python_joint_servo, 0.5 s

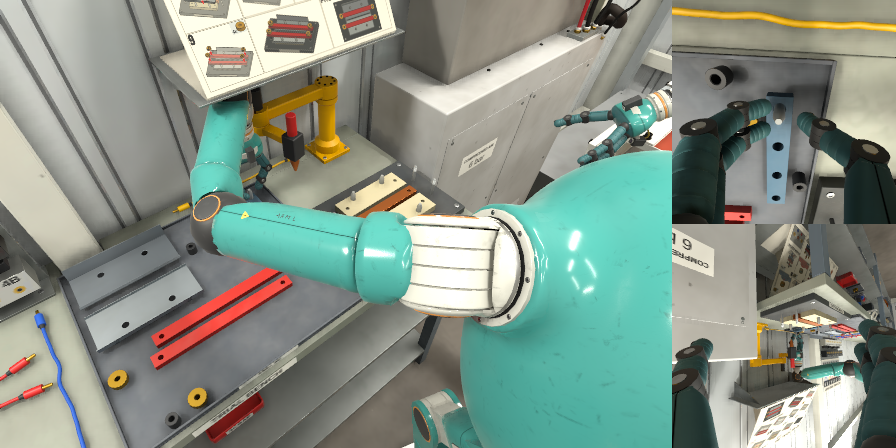R joints 13 58 27 119 110 -80 -138, 398 -284 152, 26 79 -56, -95 31 0, 126, tips 0 -75 146, 12 74 147, -12 74 147. L joints 67 64 -30 73 -110 99 -52, 570 420 48, 0 0 -100, 37 -93 0, 23, tips 0 21 145, 12 -19 147, -12 -20 147. Torso joints 415. Base. Camera -146 431 683, 64 -20 -74, -29 -96 0
right.servo_j([0.230, 1.017, 0.467, 2.080, 1.922, -1.399, -2.407])
right.gripper.move(0.126)
right.move_thumb(0.000, -0.075, 0.146)
right.move_index(0.012, 0.074, 0.147)
right.move_middle(-0.012, 0.074, 0.147)
left.servo_j([1.178, 1.118, -0.520, 1.274, -1.912, 1.725, -0.913])
left.gripper.move(0.023)
left.move_thumb(0.000, 0.021, 0.145)
left.move_index(0.012, -0.019, 0.147)
left.move_middle(-0.012, -0.020, 0.147)
torso.move(0.415)
base.move(0.000, 0.000, 0.000)

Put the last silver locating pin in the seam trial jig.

left.servo_j([1.169, 1.116, -0.522, 1.271, -1.916, 1.713, -0.915])
left.move_thumb(0.000, 0.021, 0.146)
left.move_middle(-0.012, -0.020, 0.146)
